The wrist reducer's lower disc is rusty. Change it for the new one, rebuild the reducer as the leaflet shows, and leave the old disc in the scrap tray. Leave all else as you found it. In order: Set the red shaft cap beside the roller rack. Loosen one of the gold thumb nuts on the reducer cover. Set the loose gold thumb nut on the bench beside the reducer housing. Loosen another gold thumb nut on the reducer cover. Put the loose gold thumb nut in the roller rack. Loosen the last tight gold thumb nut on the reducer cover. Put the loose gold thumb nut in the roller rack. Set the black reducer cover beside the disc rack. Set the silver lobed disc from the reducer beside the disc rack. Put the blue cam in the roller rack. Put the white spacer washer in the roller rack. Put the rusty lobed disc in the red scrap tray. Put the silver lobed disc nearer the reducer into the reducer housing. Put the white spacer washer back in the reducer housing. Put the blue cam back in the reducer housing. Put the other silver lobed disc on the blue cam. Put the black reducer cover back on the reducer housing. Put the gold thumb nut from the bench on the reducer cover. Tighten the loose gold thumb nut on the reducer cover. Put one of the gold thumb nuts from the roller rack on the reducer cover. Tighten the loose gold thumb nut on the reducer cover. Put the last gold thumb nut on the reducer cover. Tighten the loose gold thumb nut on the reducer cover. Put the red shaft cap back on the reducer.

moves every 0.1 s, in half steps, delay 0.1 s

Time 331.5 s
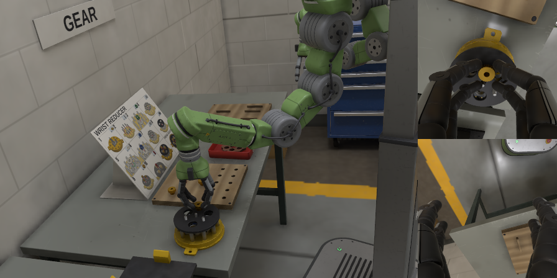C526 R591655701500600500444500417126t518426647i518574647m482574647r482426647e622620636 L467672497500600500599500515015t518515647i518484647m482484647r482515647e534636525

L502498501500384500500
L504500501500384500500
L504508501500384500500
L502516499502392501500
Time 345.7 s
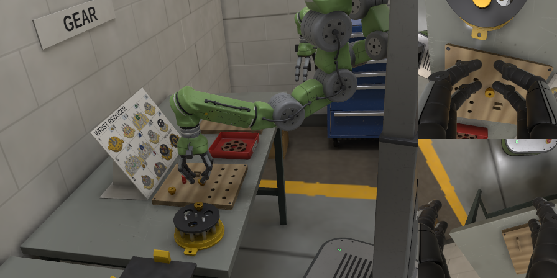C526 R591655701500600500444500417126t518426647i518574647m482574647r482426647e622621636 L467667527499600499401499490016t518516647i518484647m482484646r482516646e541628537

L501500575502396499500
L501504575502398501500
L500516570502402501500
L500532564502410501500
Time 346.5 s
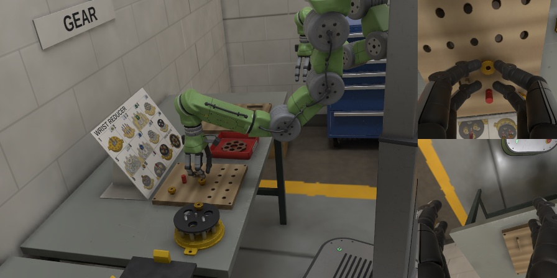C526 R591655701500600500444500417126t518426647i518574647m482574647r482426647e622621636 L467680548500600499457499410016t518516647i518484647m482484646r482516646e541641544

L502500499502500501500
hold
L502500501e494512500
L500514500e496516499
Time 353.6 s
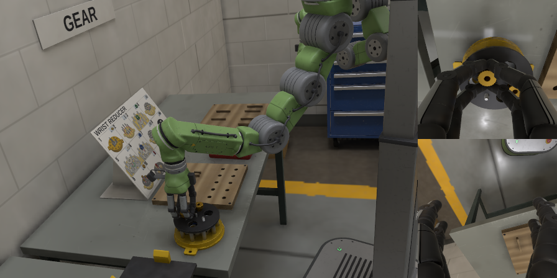C526 R591655701500600500444500417126t518426647i518574647m482574647r482426647e622621636 L457675487499600500545500589000t519504646i518493647m482494646r482507646e524635518

L502494501500612500500
L502494501498614501500
L504494501498614501500
L502494501500612500500
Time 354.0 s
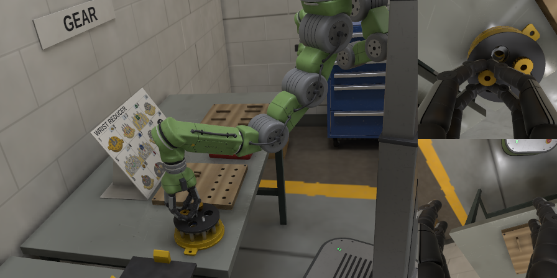C526 R591655701500600500444500417126t518426647i518574647m482574647r482426647e622621636 L457675487499600500597501524000t519504646i518493647m482494646r482507646e525634519

L502494501500612500500t499489494i500518491
L502494501500614500500
L504494501498614499500
L504494501498614501500
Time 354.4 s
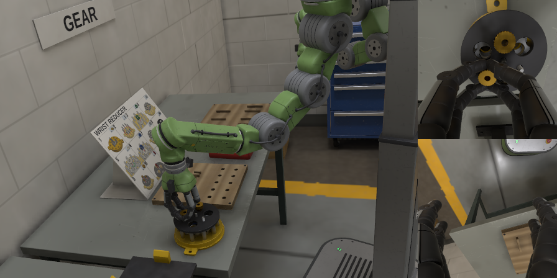C526 R591655701500600500444500417126t518426647i518574647m482574647r482426647e622621636 L457675487500600500581500442000t519504646i518493647m482494646r482507646e525632519

L502494501499612502500
L502494501500612500500
L504494501498614499500
L504494501498614501500
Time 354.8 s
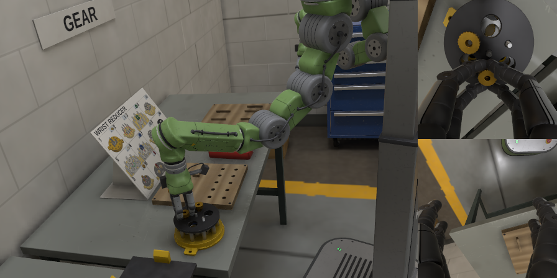C526 R591655701500600500444500417126t518426647i518574647m482574647r482426647e622621636 L457675487500600500508500400000t519504646i518493647m482494646r482507646e526630519

L502494501500614500500
L502494501500614500500
L504494501499612502500
L504494501499612502500
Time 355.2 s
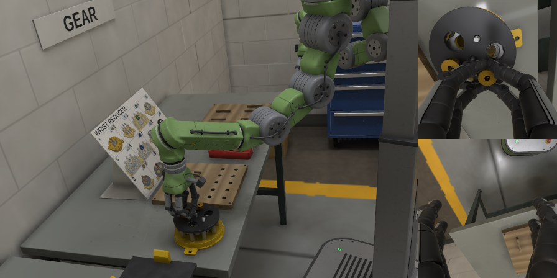C526 R591655701500600500444500417126t518426647i518574647m482574647r482426647e622621636 L457675487500600500429500429000t519504646i518493647m482494646r482507646e526628519

L502494501498614499500
L502494501498614499500
L504494501499612502500
L504494501499612502500
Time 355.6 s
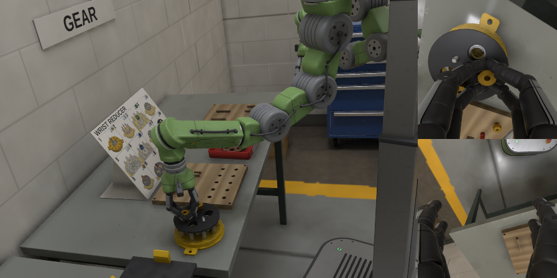C526 R591655701500600500444500417126t518426647i518574647m482574647r482426647e622621636 L457675487500600500400500498000t519504646i518493647m482494646r482507646e526626519

L502494501500614500500
L502494501500614500500
L502494501499612502500
L502494501499612502500
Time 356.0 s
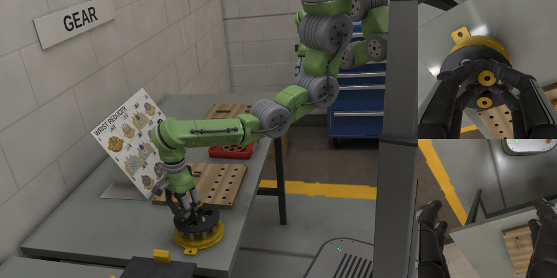C526 R591655701500600500444500417126t518426647i518574647m482574647r482426647e622621636 L457675487500600500441500581000t519504646i518493647m482494646r482507646e527622520

L502494501500606500500
L502494501500566500500
L502494501500522500500
hold
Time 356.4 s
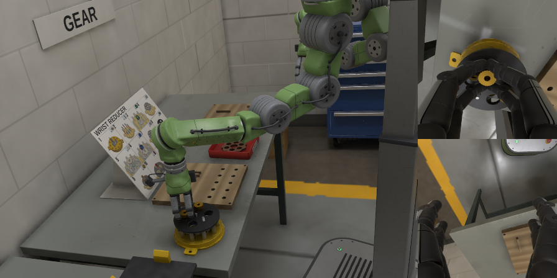C526 R591655701500600500444500417126t518426647i518574647m482574647r482426647e622621636 L457675487500600500499500600000t519504646i518493647m482494646r482507646e527620520

hold
L504492501t499491495i500516492m500512493r500487493
L504490501499492502500t499499498i500506496m500504497r500495497
L504482501500452500500t499507500i500496499m500494500r500505500
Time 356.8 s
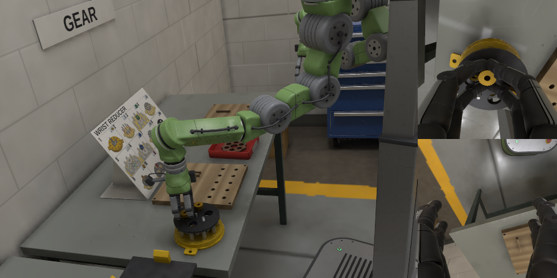C526 R591655701500600500444500417126t518426647i518574647m482574647r482426647e622621636 L457675487499600500497500600000t519505646i518493647m482494646r482507646e527620520

L504476501500410500500t499510501i500492500m500491501r500508501
L504480501500392500500t499509501i500491501m500491501r500509501
L504492501500388500500i500492501r500507501
L504502501500388500500t500502500i500497500m500498500r500503500
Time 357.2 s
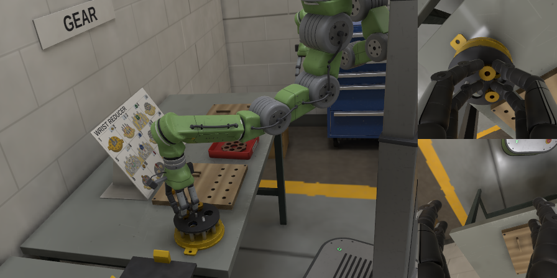C526 R592655701500600500444500417126t518426647i518574647m482574647r482426647e622621636 L458671487499600500429500570015t518516647i518485647m482485647r482515647e527622519

L501502502500388500500i500500499r500500499
L500500500500388500500t500499500i500501500m500501500r500499500
L502498501502388501500i500501500r500499500
L504498499502388501500
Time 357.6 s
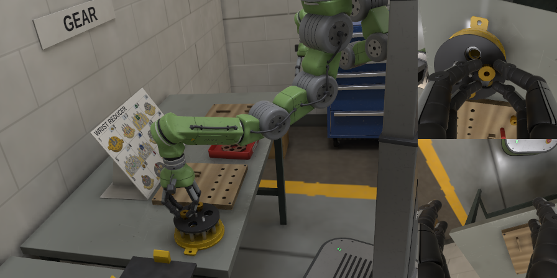C526 R591655701500600500444500417126t518426647i518574647m482574647r482426647e622621636 L457672487499600500400499492015t518515647i518484647m482485647r482515647e526625519

L504498499500388500500
L504498501500388500500
L501498502500388500500
L502498501502390501500
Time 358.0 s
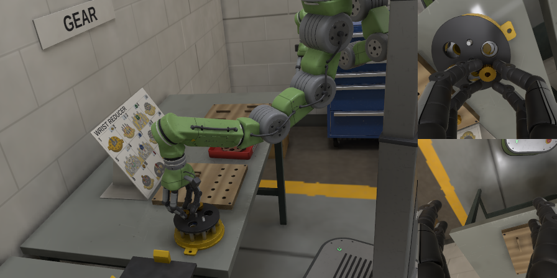C526 R591655701500600500444500417126t518426647i518574647m482574647r482426647e622621636 L457672487499600500433499426014t518515647i518485647m482485647r482515647e526627519

L502498501502390501500
L502498501500388500500
L504498501500388500500
L504496501500388500500
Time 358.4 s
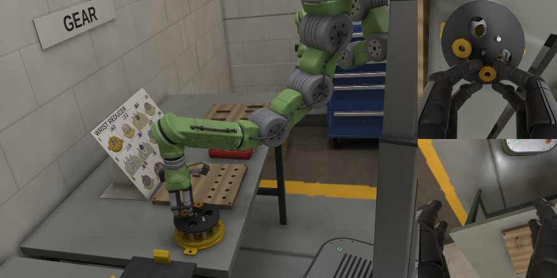C526 R591655701500600500444500417126t518426647i518574647m482574647r482426647e622621636 L457672487499600500522500402014t518515647i518485647m482485647r482515647e525631519

L502498501502388501500
L502498501502388501500
L502498499500388500500
L502498501500388500500
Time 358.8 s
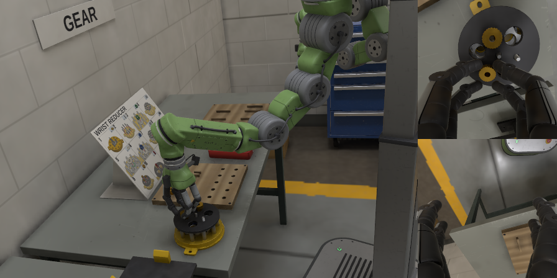C526 R591655701500600500444500417126t518426647i518574647m482574647r482426647e622621636 L457672487500600500588500453014t518515647i518485647m482485647r482515647e524632518

L504498501500388500500
L504496501500390500500
L504498501502388501500
L502498501501388502500
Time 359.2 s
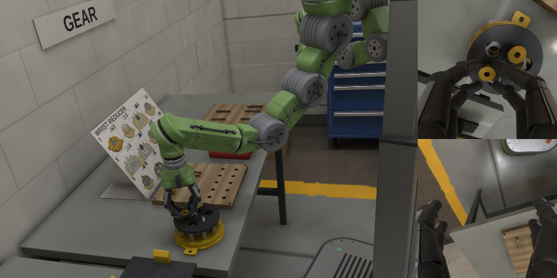C526 R591655701500600500444500417126t518426647i518574647m482574647r482426647e622621636 L457672487500600500593500536014t518515647i518485647m482485647r482515647e524634518

L502500499500388500500
L502506501500388500500
L504514501500396500500
L502510501499436502500
